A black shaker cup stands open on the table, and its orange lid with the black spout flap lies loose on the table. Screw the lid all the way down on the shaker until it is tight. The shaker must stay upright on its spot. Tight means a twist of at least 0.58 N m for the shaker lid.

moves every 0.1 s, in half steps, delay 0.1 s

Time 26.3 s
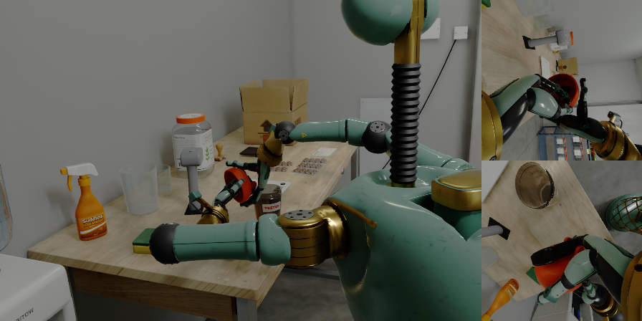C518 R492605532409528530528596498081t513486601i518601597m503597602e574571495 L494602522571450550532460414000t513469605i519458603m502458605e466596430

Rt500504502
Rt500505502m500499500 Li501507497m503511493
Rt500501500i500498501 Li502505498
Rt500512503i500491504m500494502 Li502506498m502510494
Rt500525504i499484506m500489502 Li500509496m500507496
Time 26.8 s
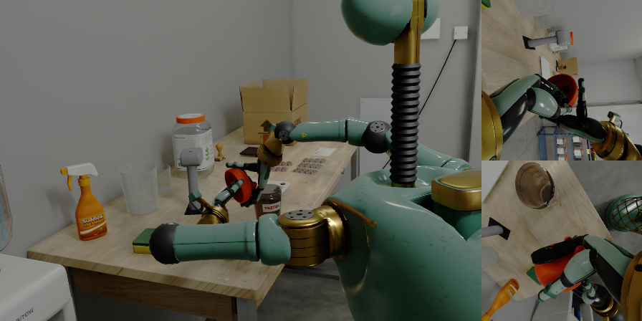C518 R492605533409528530528596498081t513489603i518601597m504598601e574571495 L494602522571450550532460414000t513467605i517456604m505457605e466596430

Rt500535503i499479507m500485503 Li499511495m499506497
Rt500532502i499481506 Lm498505498
Rm500485502 Lm499508496
Rt500528501i499481505 Li500510496m500509496
hold
Lt503479490i501507497m501508496
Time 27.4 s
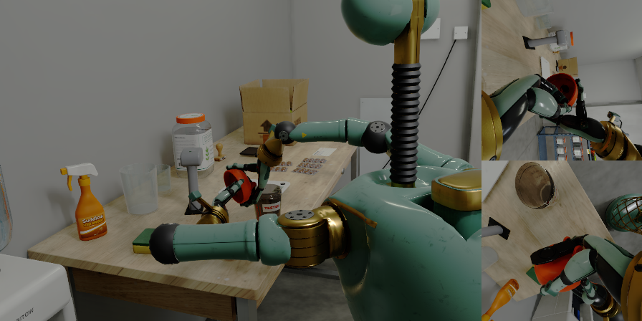C518 R492605533409528530528596498081t513496604i518597599m503596602e574571495 L494602522570449550532460414000t513467604i516455604m504456606e466596430

Lt501493498i500502499m500503499
Lt500501500i500499500m499499500
Lt500502500i499498500m499498500
Lt500502500i499496500m499496500
Lt500503499i499495500m499495500
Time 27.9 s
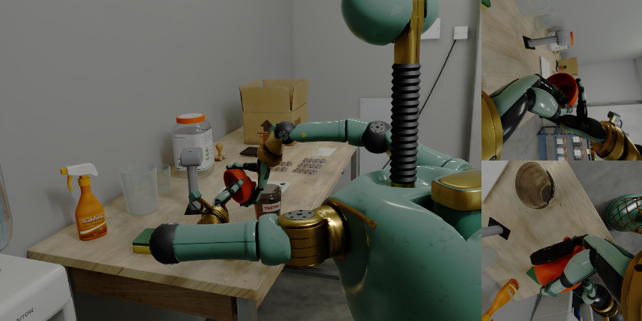C518 R492605532409527530528596498081t513495604i518597599m503596602e574571495 L494602522571450550532460414003t513470605i516454604m504454606e466596430

Lt500507500i501493501m500491500
Lt500506500i502496501m500494500
Rt499529501m501485502 Lt500504500i502497501
hold
Li501499500
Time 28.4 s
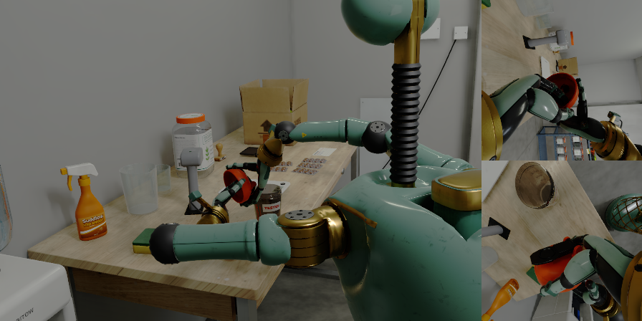C518 R492605532409528530528596498081t512495604i518597599m503596602e574571495 L494602522571449550532460414017t513476605i517447605m503446606e466596430

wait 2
Lt499500500
hold
L503500497t500504500i500495500m500496499
L492504490t500512500i500487500m500487499
R509500498 L479508485t500520500i500480500m500483500
R521494507504498499500 L471516485t500525500i500475500m500479501
